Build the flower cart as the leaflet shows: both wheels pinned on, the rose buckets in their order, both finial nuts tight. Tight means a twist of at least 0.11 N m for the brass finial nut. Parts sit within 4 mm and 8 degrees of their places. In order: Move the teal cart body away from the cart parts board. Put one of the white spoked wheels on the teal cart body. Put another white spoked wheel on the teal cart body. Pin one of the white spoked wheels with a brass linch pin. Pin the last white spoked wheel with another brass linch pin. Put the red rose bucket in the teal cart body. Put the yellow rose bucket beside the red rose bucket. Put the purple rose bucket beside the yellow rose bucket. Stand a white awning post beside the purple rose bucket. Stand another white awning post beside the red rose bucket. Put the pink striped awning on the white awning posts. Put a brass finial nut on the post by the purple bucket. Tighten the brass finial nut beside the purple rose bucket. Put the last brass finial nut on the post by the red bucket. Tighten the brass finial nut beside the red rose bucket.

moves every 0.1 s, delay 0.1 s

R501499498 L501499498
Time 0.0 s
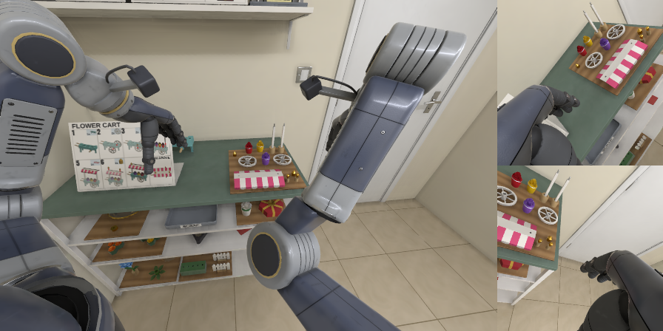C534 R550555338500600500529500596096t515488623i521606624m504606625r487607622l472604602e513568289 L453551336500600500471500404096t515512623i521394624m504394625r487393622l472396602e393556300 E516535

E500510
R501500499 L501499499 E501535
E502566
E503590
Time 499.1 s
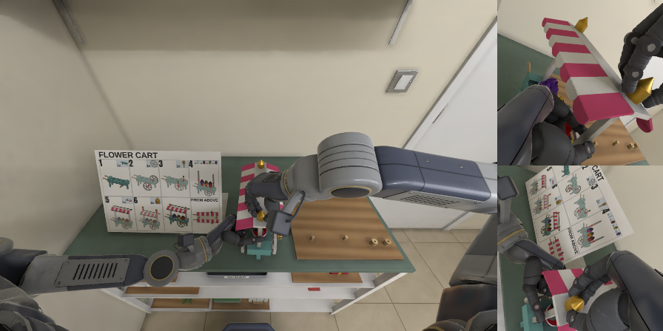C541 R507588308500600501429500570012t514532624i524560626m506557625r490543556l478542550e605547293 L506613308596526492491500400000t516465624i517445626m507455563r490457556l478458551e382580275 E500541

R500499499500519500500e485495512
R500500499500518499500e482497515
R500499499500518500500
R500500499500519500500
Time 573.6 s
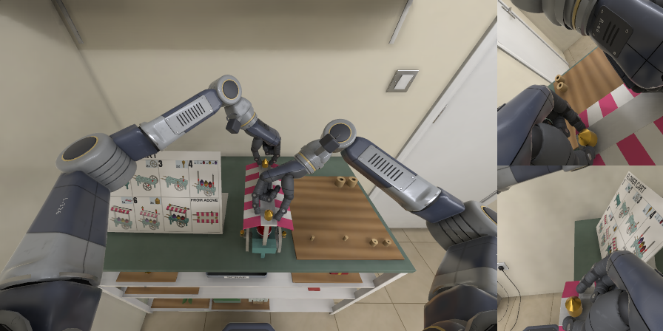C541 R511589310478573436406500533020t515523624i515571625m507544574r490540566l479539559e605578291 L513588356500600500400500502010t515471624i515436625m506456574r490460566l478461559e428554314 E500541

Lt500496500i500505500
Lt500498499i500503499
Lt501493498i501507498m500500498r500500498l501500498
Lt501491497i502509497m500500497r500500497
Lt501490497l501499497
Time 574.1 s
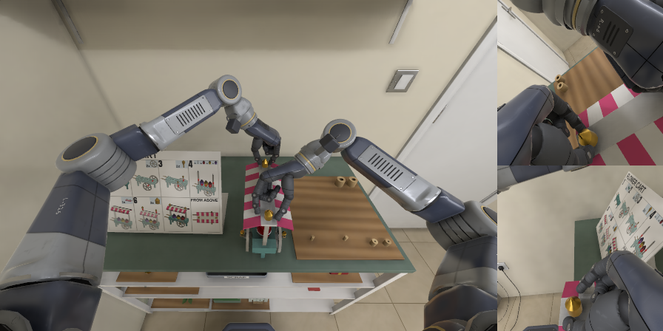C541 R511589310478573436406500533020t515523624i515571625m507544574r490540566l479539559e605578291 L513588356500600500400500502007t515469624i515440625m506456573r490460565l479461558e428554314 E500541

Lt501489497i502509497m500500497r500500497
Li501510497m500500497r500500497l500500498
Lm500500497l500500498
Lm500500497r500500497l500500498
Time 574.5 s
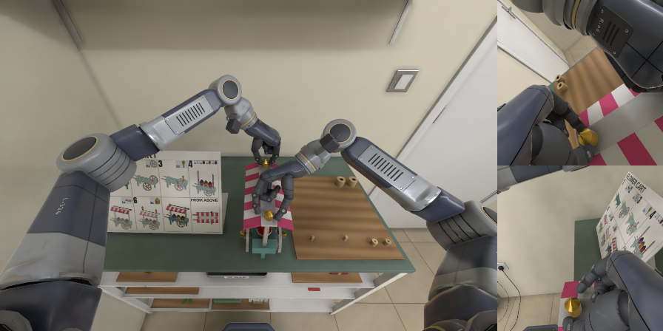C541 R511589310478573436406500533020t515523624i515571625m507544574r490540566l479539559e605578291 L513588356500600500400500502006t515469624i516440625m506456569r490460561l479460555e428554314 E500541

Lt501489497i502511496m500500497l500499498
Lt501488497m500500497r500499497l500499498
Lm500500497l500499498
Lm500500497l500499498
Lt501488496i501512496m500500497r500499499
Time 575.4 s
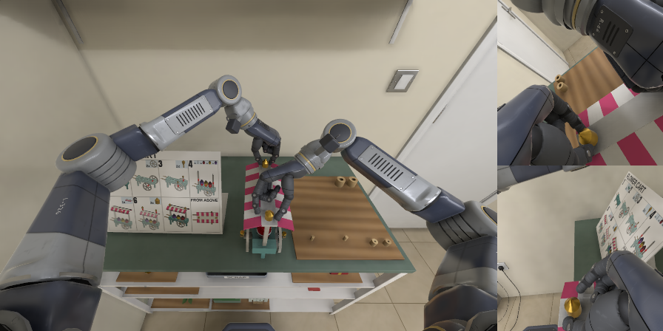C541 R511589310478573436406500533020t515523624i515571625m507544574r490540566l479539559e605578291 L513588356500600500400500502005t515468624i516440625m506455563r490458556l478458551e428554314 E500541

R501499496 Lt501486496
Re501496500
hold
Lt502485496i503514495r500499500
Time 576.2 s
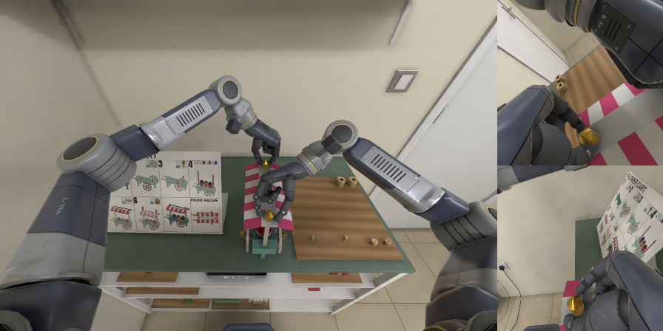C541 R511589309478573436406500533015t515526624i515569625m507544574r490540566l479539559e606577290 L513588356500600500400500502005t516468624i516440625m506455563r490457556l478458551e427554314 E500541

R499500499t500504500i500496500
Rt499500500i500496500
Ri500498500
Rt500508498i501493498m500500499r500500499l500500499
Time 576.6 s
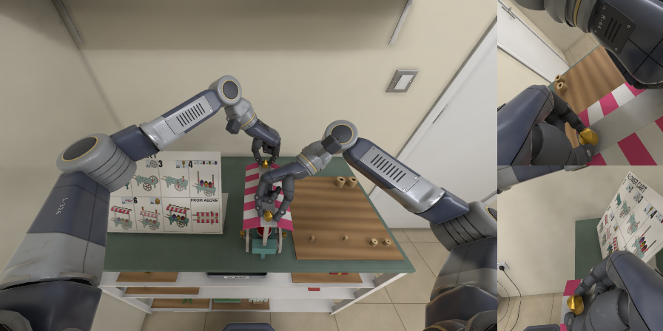C541 R511589309477573436406500533012t515527625i515565626m507544574r490540566l479539559e606577290 L513588356500600500400500502005t515468624i516440625m506456563r490457556l478458551e427554314 E500541

Rm500500498r500500498
Rm500500497l500500498
Rt500509498i500494499r500500498
Rt500510497i500493498l500500498
Rt500511497i501491498m500500498r500501498
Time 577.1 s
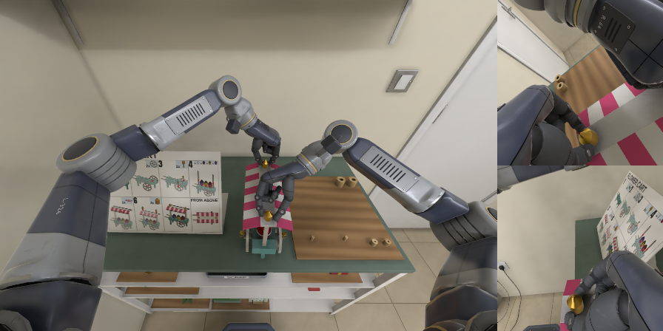C541 R511589309478573436406500533010t515529625i515563625m507544571r490540564l479539557e606577290 L513588356500600500400500502005t515468624i516440625m506456563r490457556l478458551e427554314 E500541

Rt501513497i502490497r500501498l500501498
Rt501514497i502489497m500500497r500501497l500501498
Rt501515496i502488496m500500497l500501498
Rt501517495i502486496m500500497r500501497l500501498
Rt501518494i502485495m500500497
R499500499500500500500t501519494i502484495
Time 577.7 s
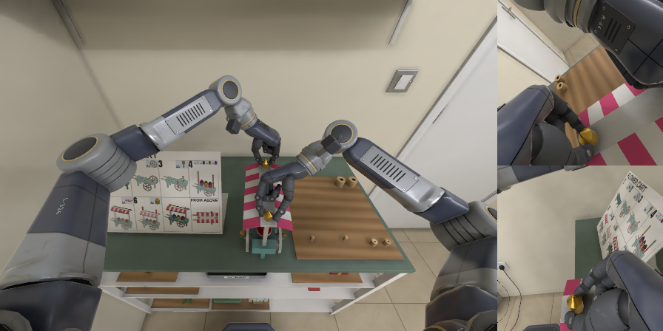C541 R511589309478573436406500533009t516529625i516563625m507544566r490542559l478541554e606577290 L513588356500600500400500502005t515468624i516440625m506456563r490457556l478458551e427554314 E500541

Rt501520493i502483494
R500500498500504500500t502521493i503482494m500500501
R501500498500508500500t502522492i503481493
R501500498500509500500t502523492i503480493
R501500498500509501500t502524492i503479492m499500500
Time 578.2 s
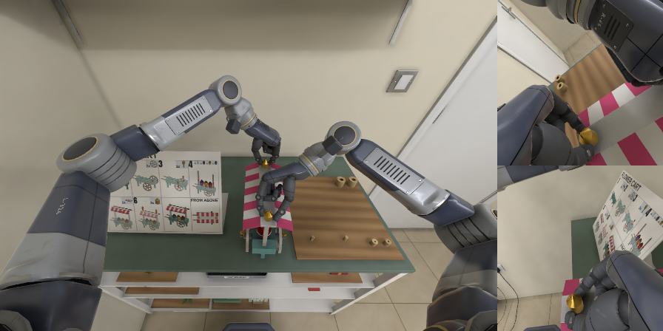C541 R511589309474573437408501538009t515530624i516563625m507544566r490542559l478541553e608578288 L513588356500600499400500502005t515468624i516440625m506456563r490457556l478458551e428554314 E500541

R500500498501509501500t503525491i504478491
R500500498501509500500t503526491i504476491m500500499
Rt504527490i504475490r500500499l500500499
R499501498500502501500t504527489i504474489
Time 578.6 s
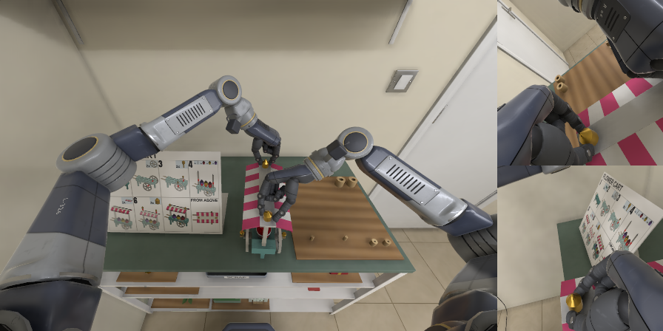C541 R512589309466573441414501550008t514531624i516563625m506544566r490542559l478541553e611578284 L513588356500600500400500502005t515468624i516440625m506456563r490457556l478458551e427554314 E500541

Rt504528489i502473488m500500499
Rt501529488i498472487
R499500499t504530487i505472487r500501499
Rt505531487i506471487m500501499l501500499
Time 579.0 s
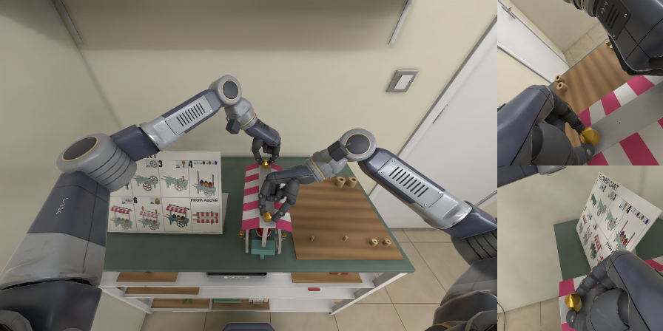C541 R512589309465573441414501552007t514531624i515562625m507544565r490542558l478541552e611578283 L513588356500600500400500502003t516467624i516442625m506456563r490457556l478458551e427554314 E500541

Rt505532486i506471486
Rt505533485i506470485r500500499
Ri506470486m500500499
Rl500501499
hold
Lt501484495
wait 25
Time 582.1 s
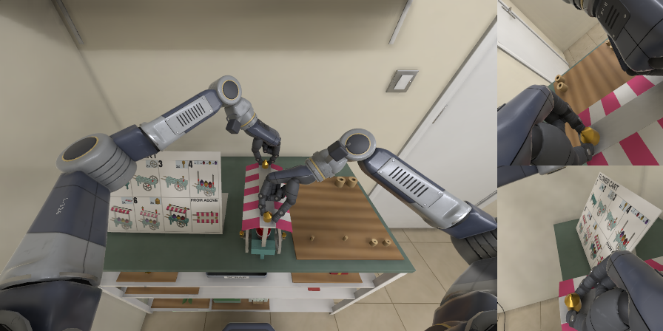C541 R512589309465573441414501552007t514531624i515562625m507545563r490543556l478542551e611578283 L513588356500600500400500502003t516467624i516441625m506456563r490457556l478458551e427554314 E500541

hold
R500501498501504500500
R500501498501508500500e508498489
R500501498500509501500
R500501498500509501500
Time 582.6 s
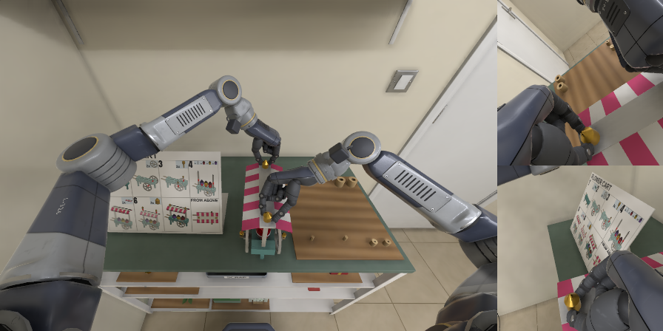C541 R512589309461573444418501558006t513532624i515562625m507545563r490543556l478542551e613578281 L513588356500600500400500502003t516467624i516441625m506456563r490457556l478458551e427555314 E500541

R500501498501510501500
R500500497501509501500t504520490i504479489 Li502510496m500499500
R500499498500505500500
R500499498500502500500t502491505i498508504m499499511r500497510l500497509 Lt499505503i498493504m500501512r500503510l501503509
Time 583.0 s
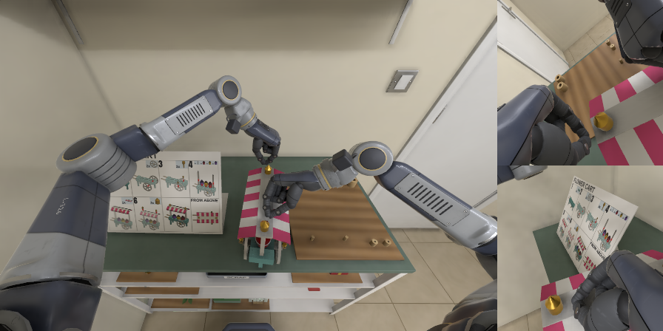C541 R512589309454573450426500568000t513546619i518550622m507545563r490543556l479542551e616578276 L513588356500600500400500502000t516458622i518450622m506455563r490457556l478458551e427554314 E500541

Rt502494505i498506504 Lt499503503i498495504
Ri499504503 Lt499501502i499497502l500502507
Rt501501502i500497501m500500503 Lt500496501i501504500
Rt500502501i501495500 Lt500498499
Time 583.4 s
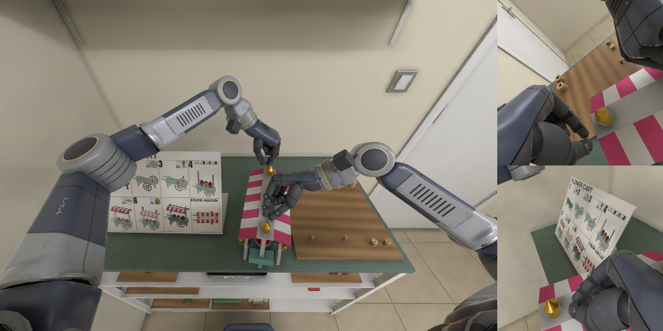C541 R512589309453573450427500568000t515541624i516556626m506544574r490540566l479539559e617578275 L513588356500600500400500502000t515461624i516446626m506456574r490460566l479461560e427555314 E500541

R499499499t500504499i501493498 Lt501491497i502510497m500500498r500500499l500500498
R499495499t501518493i503480492m500500498r500501498l500500498 L499498499t502484494i503517493m500500497r500500497
R499490499t503530485i506470484m500500497r500500497l501500497 L499497499t502482493i503518492m500500497l501500497
R499486499t504533482i505467480m500500497r500500497 L499496499m500500497r500500497l501499497
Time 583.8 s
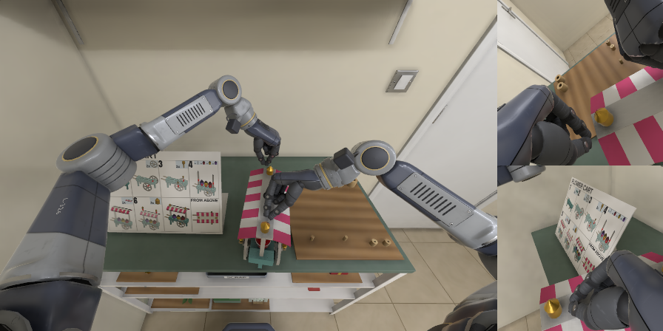C541 R512588309453573450427500568000t516544624i521552626m506544573r490540565l479539558e616577275 L513588356500600500400500502000t515458624i521450625m506456572r490460564l479461558e427554314 E500541

R499485499i501469481m500500497r500500497l501501497e500489505 L499496499m500500497r500500497
R499488499i505469481m500500497r500500497 L499495499m500500497l500500498e502496500
R499491499501499499500t510525486i505475484m500500497r500500497l500500498 L499495499m500500497r500499497l500500498
R498494498502497499500t509521489i503484490m500500497r500500497l500500498 L499495499m500500497l500500498
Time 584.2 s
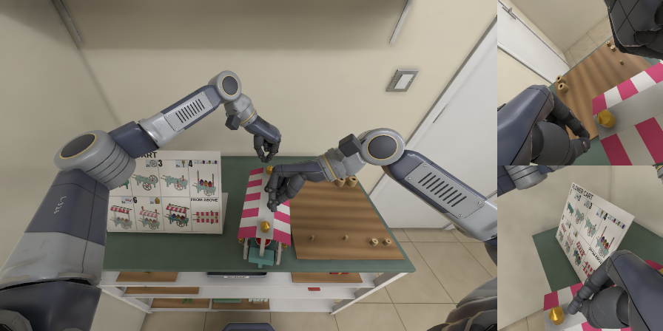C541 R512582309454573450427500568000t509554619i519538619m506545570r490540561l479540555e617573277 L513586356500600500400500502000t513458624i517449625m506456569r490460561l479460555e428553314 E500541

R498495498503495498500i503485490l500500498 L500496498m500500497r500499497l500499498
R498495498504493497500m500500497r500501497l500501498 L500496498m500500497r500499497l500499498
R497495497505491497500l500501498 L499496499m500500497
R497495497506490497500m500500497 L498496499m500499498r500499498l500499499
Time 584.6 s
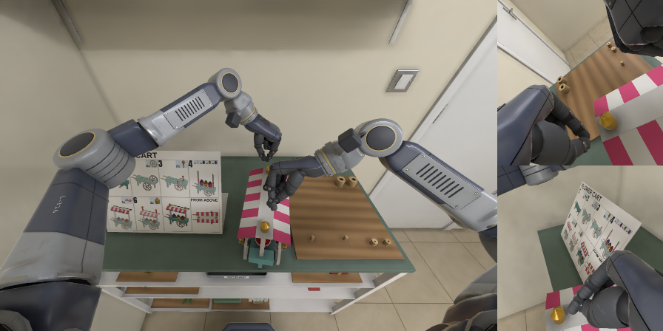C541 R512580309461577450421499562000t509554620i519538619m506546568r490541558l479541552e615570280 L513584356500600500400500502000t513458624i517449625m506456565r490458557l479459552e428552314 E500541

R497495496506488497500r500501499l500501499 L499496498r500499499
R497496496507487496500m500500497 L499496498m500499499l500499499
R497496495508486496500r500501499 L499496499
R497496495509486496500r499501499e488488515 L499496499
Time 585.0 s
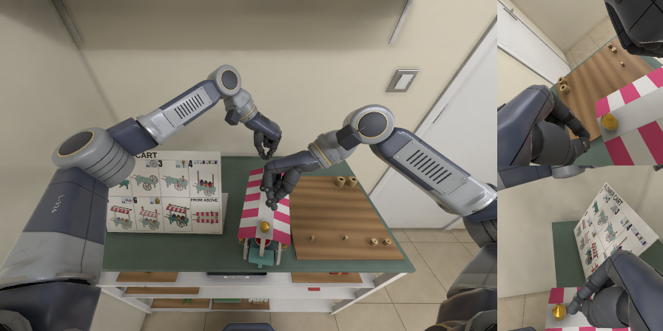C541 R511578307474584453411498546000t509554619i519538619m506547566r490542557l479542551e611568286 L513583356500600500400500502000t513458624i517449625m506455563r490457556l479458551e428551314 E500541

R496496495509485496500r499501499 L499497498
R496496495509485496500m501499498 L499497499
R496497494509485497500 L499496499
R497498494509485497500r500501500
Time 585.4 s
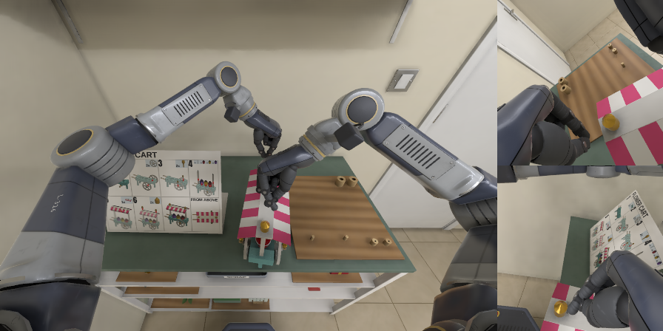C541 R511577306489591461403499524000t509554619i519537619m506547565r490542556l478542551e607563292 L512581356500600500400500502000t513458624i517449625m506455563r490457556l478458551e429550314 E500541

R497498495508485497500m500499498e489492511 L500497498
R497498495508486498500 L499497499
R497499495507487500500 L499498499
R498500495507487501500 L500498498
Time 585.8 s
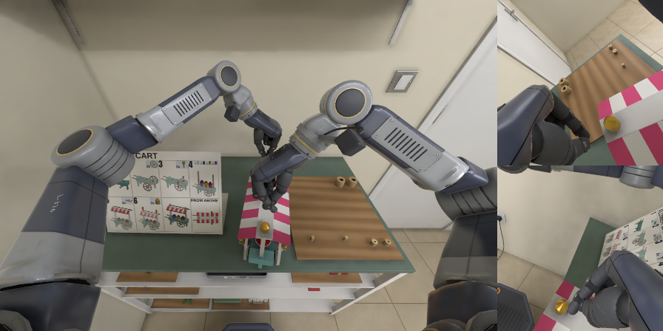C541 R510577304500596471400501502000t509554619i519537619m506547565r490543556l478542551e602561297 L512581356500600500400500502000t513458624i517449625m506455563r490457556l478458551e429550314 E500541

R498500496506488501500 L501497497
R498500495506489501500 L501498495
R498500495506489501500e494500505 L500498494
R498500495506488501500 L500497494501501500500
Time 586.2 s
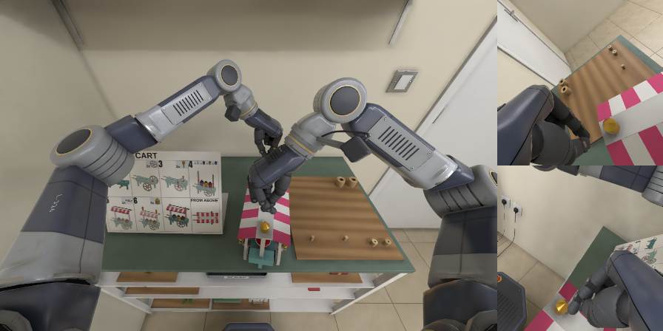C541 R509577303503598481401500484000t509554619i519537619m506547565r490543556l478542551e599562300 L513580355500600500400500502000t513458624i517449625m506455563r490457556l478458551e428550313 E500541

R498500496505488502500 L502497493
R498501496505488502500 L503498492500501499500
R499502496505488502500 L503498491
R499502495505487502500e494502504 L502498490500501500500
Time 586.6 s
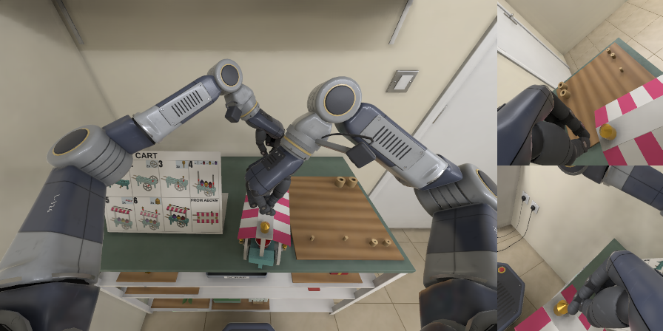C541 R509578302503599490406499465000t509554619i519537619m506547565r490543556l478542551e596563302 L514579352500600500400500503000t513458624i517449625m506455563r490457556l478458551e428550313 E500541

R498502495505487502500 L502498490
R499503496505489501500 L502499491500501500500
R499502497504491501500 L501499493
R499501497503493501500 L501500495500501500500
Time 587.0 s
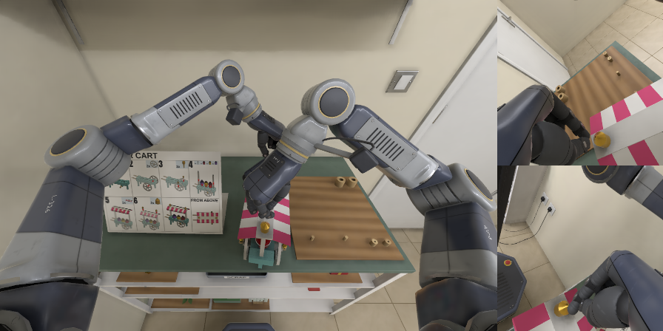C541 R508579301502600498414500449000t509554619i519537619m506547565r490543556l478542551e594564303 L515579349500600500400500505000t513458624i517449625m506455563r490457556l478458551e427550313 E500541

R499501498502495501500 L501499496
Le500497499
hold
R500499498 L499500499
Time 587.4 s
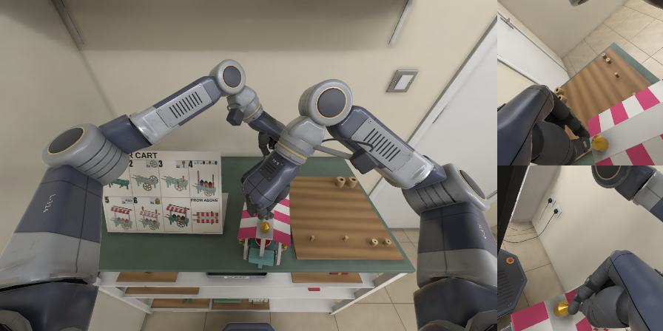C541 R508579301500600500417500444000t509554619i519537619m506547565r490543556l478542551e592565304 L515579348500600500400500505000t513458624i517449625m506455563r490457556l478458551e427549313 E500541

hold
Rt509516492i502491495
Rt507507498i500502502m500497505
Rt505481507i498528509m499499528r500499502l500500501
Rt503454507i501553507m498526554r500500504l501499503
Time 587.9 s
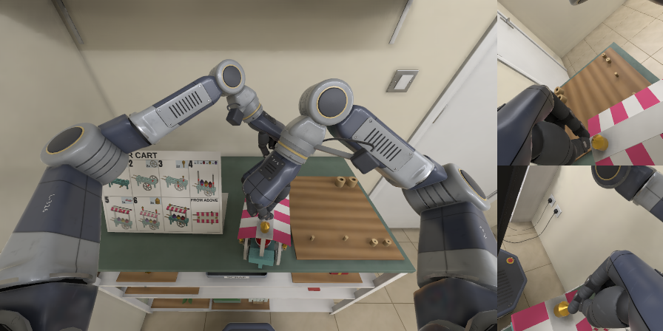C541 R508579301500600500417500444000t509553620i519540621m506546566r490543556l478542551e592565304 L515579348500600500400500505000t513458624i517449625m506455563r490457556l478458551e427549313 E500541

Rt502444504i503557503m499552553r501497506
Rt504458500i505538498m499555532r500498507l500499504
Rt504472495m502534507
Rt503486497i502511497m502518500r500500502
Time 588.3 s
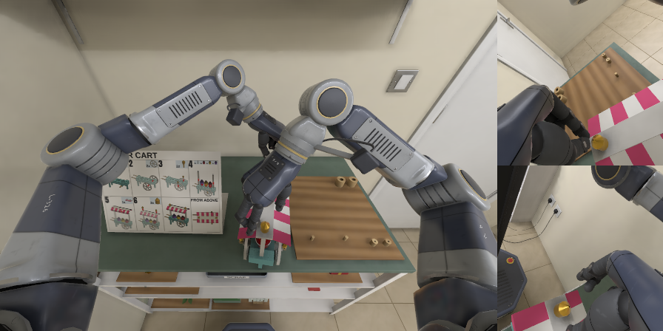C541 R508579301500600500417500444074t512502626i521594627m505588625r490540562l479541554e592565304 L515579348500600500400500505000t513458624i517449625m506455563r490457556l478458551e427549313 E500541

Rr500500502l500500502
hold
Rl501499503 Lt503485494i502510496
Lt502499500i500496501m500504511
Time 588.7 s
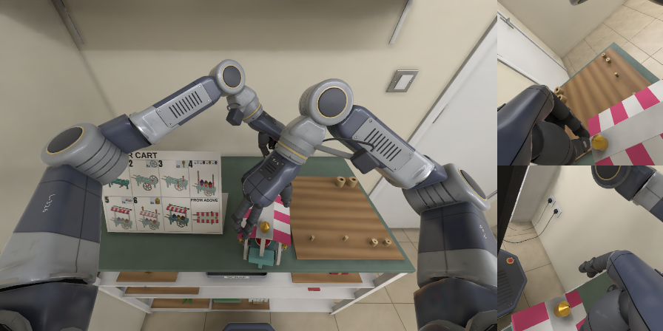C541 R508579301500600500417500444096t515488623i523605625m506606625r490540566l478540557e592565304 L515579348500600500400500505000t513458624i517449625m506455563r490457556l478458551e427549313 E500541

Rl500499501 Lt501522504i500472504m499494540r500501502l500501501
Lt502547502i504458502m499460559r500502506
Lt501545500i504458499m500443549r500502508l501503505
Lt501533496i504475497m501450522l500500506
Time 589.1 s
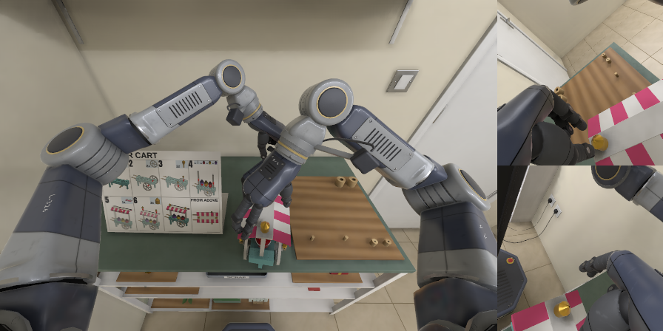C541 R508579301500600500417500444096t515488623i523605624m507606625r490540566l479539559e592565304 L515579348500600500400500505026t514478628i517424629m505450604r490458558l478459551e427549313 E500541

Lt500516496i504486497m501475503r500501505l500501506
Li503491498m501486499r500500502
Lt500504499l500501503
hold
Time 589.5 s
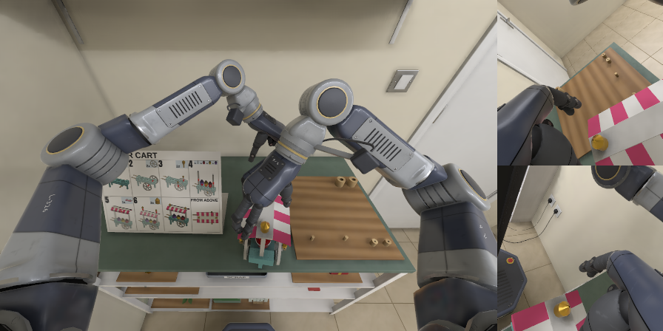C541 R508579301500600500417500444096t515488623i523605624m507606625r490540566l478539559e592565304 L515579348500600500400500505096t515511623i523397625m506399626r490460566l478461558e427549313 E500541

hold
R500501499t500506501i500497501m500497500 L500502499t500498501i500504501m500502500
R500503499t500515501i500489501m500488500 L500504499t500489501i500515501m500511500
R499505499t500515501i500488501m500487500 L500506498t500489501i500516501m500512500
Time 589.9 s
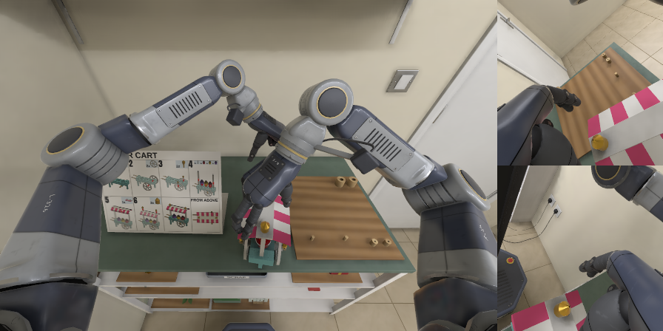C541 R508579301500600500417500444096t515489623i523605625m506606625r490540566l478539559e592565304 L515579348500600500400500505096t515512623i523395624m506394625r490460566l478461560e427549313 E500541

R499507499t500513500i501489499m500488500 L500507498t500487501i500512500m500512500
R499508499t500513500i501490499m500488500e503504498 L500508498i500512500m500512500
R500509499t500514500i500489500m500488500 L500508499i500513500m500512500
R500509499t500514500i500487500m500488500 L500509499t500497498i500512500m500512500
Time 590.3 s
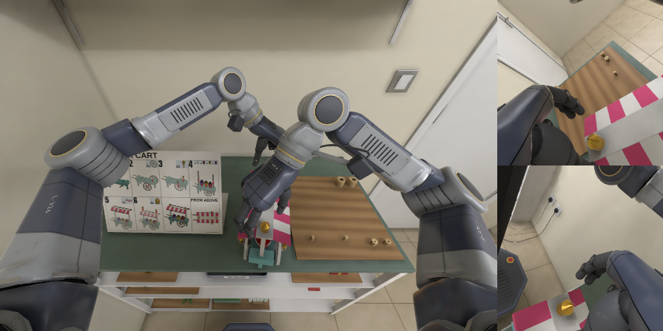C541 R508582301500600500417500444070t515505624i524591625m506592625r490540566l478539559e593567304 L516582347500600500400500505074t515498627i523412625m506407625r490460566l478461560e426551313 E500541

R499508500i500487500m500488500 L500509499t500492499m500512500
R499507500500501501500t500502500i500495500m500493500 L499508499t500490500i500505500m500511500
R499506499t500502500i500495500m500495500 L499507498t500488500i500504500m500505500
R500505498i500498500m500499500 L500505498t500489500m500503500
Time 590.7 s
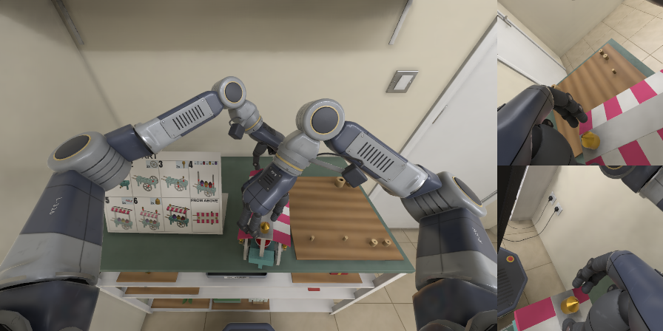C541 R508586301500600500417500444040t515520624i524575625m506576625r490540566l478539559e594570303 L516586348500600500400500505052t515492624i523425625m506423625r490460566l478461560e425553313 E500541

R500503498t501513498i499493499m500494499r500500498l501500499 L500503499t500497500i500502500m500503500l501500499
R500502499t500504500i500498500m500498500r500500499l501500500 L500502499t500499500i501500500m500501500l501500500
Rt501514497i499493499m500492498r500500498l500500499 Lt500498500i500501500m500502500
Rt500494501i500502501m500501501r500500501l500500501 Lt501490498i500504499m500504498r500500499l500500498
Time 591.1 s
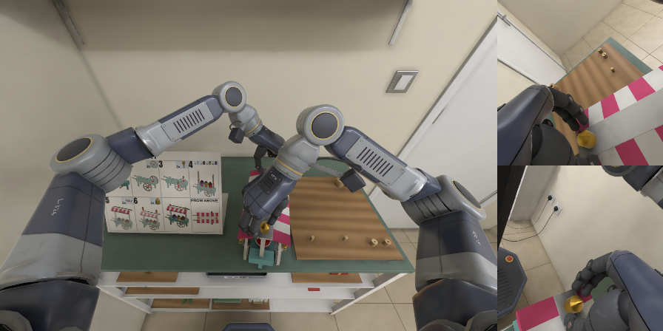C541 R508589301500600500417500445027t515528624i523570625m506571625r490540565l479539559e594572302 L516589347500600500400500505038t515482625i523429625m506429625r490460566l479461559e425555313 E500541

R499499499m500502501 Lt500498500i500501500m500501500r500500501l499500500
Rt500490501 Lt500499500i500498500m500498500r500500501l500500501
Rt500496500 Lm500497501l500500501
Rt500505500i500494500m500495500 L499499498t500496500i500504500m500504500
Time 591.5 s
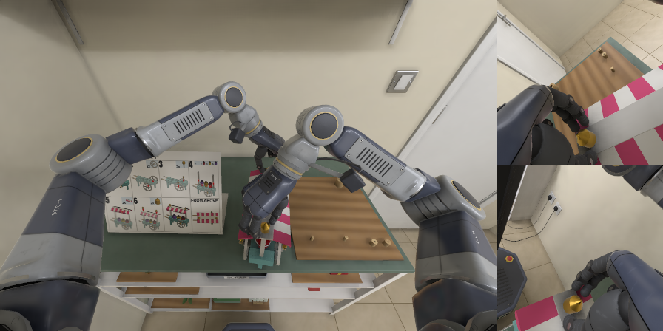C541 R508589301500600500417499445033t515523624i523571626m506571625r490540566l479539559e594572302 L516589347500600500400500505033t515478624i524430625m506430625r490460566l478461559e425555313 E500541

R500500499t500505500 L499499497i500504500m500505500
R500501499t500505501i500493500m500495500 Lt500496500i500504500m500505500
Rt500504500i500494500m500495500 L500499498t500496500i500504500m500505500
Rt500504500i500494500m500495500 Li500504500m500505500
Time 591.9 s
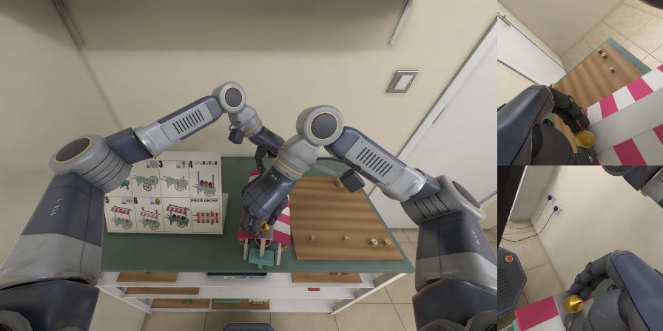C541 R508589301500600500417499445024t515526624i523565626m506567625r490540566l479539560e594572302 L516589347500600500400500505026t515474624i524433625m506433625r490460566l479461560e425555313 E500541

Rt500505500i500493500m500494500 Lt500497500i500504500m500505500
Rt499505500i500493500m500494500 Lt500496500i500504500m500505500
Rt499500500i500499499m500494500 Li500504500m500505500
Rm500494500 Lt499501500i500504500m500500499
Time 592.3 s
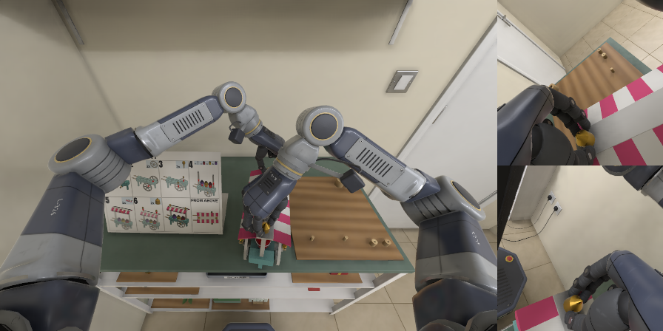C541 R508589301499600500417499445015t515530625i524560627m506560626r490540566l479539560e594572302 L516589347500600500400500505017t516471624i524437625m506439625r490460566l479461560e425554313 E500541

Rm500494499 Li500505500m500499499
Rt500506499i500495499m500499499 Li500505500
Rt501511498i499493499m500498498r500500498l500500499 Lt500496500i500501500m500502500
Rt501514496i499492498m499497497r500500497l500500497 Lt501492498i499501498m500504499r500500497l500500498
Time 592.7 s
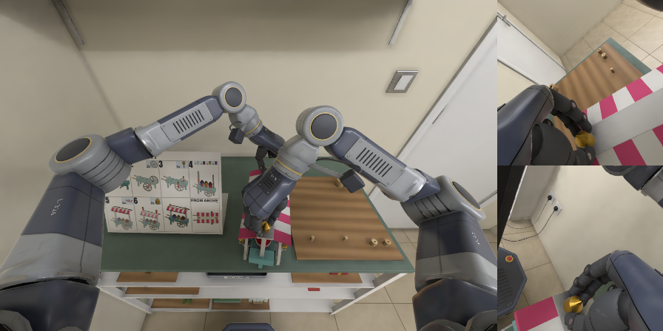C541 R508589301499600500417499445014t515529625i524560625m507556626r490540566l479539560e594572302 L516589347500600500400500505016t515472624i524442626m506439625r490460566l479461560e425555313 E500541

Rm499495498l501500497 Lt501493499i499500499l501500497
Rt501510497i499493498m500497498r500500497 Lt500493498i499503499m500504499r500500497
Rm500497499r500500497l501501498 Li499504499r500500497l501499497
Rl500500498 Lt500492498i499505499m499505499r500500497
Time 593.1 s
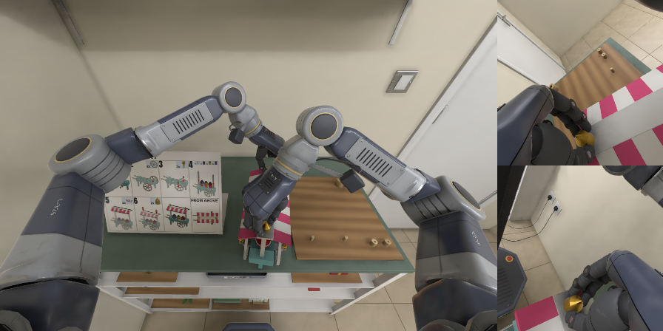C541 R508589301500600500417499445012t515530625i524559626m506556625r490540563l479539557e594572302 L516589347500600500400500505014t515470624i523441625m507440625r490460563l479461557e425554313 E500541

R500500499r500500497l500500498 L499499500r500500497l500500498
R501500500l500500498 L499498501i500504499r500500497l500500498
R501501502r500501497l500501498 L498498502m500504498l500500498
R501501503 L498498503
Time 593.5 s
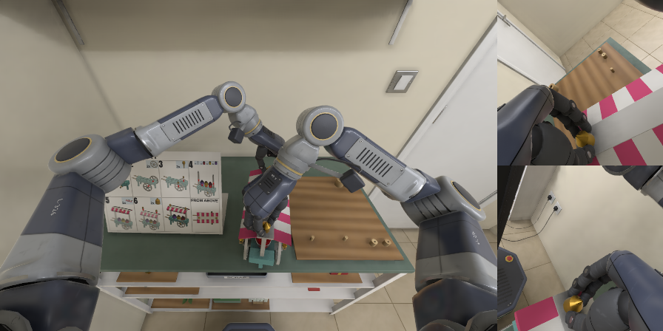C541 R508589302499600500417499445012t515530625i524559626m506556625r490540560l479540554e594572302 L516589347500600500400500505014t515470624i523441625m506441625r490460560l479460554e425555313 E500541

R502501504 L498498504r500499498l500499498
R502501505t502512497i498493497r500501498l500501499 L498499505
R502500506t502513496i498492497m500496498 L498499506
R501500506l500501499e500497501 L497499506t499491498r500499499l500499499
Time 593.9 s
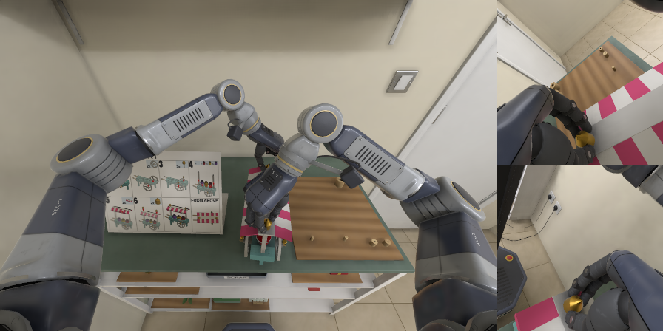C541 R509589304499600500417499445012t515530625i524559626m506556625r490541558l479541552e594572302 L515588350500600500400500505013t515470624i524442625m506441625r490459558l479459552e426555314 E500541

R501500505r499501499l500501499 L497499506e504498501
R501500505t503512497 L497498506
R501501506t503513497r499502499 L497498506r499499499
R501500505 L497499505t499492498
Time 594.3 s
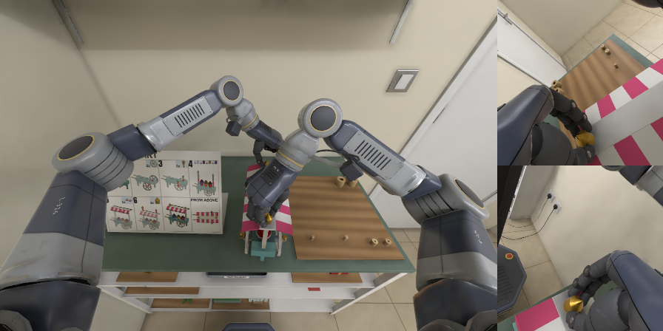C541 R510588307499600500417499445011t514531624i524559626m506556625r490542556l478542551e594571302 L514588353500600500400500505013t516470624i524441625m506441625r490458557l478458551e427554314 E500541

R501500505i498491497r500501500 L497500505
R501500505 L497500505
R501500504 L498499504t498491497i499505498m500505498
R501500503 L498500502t498489497
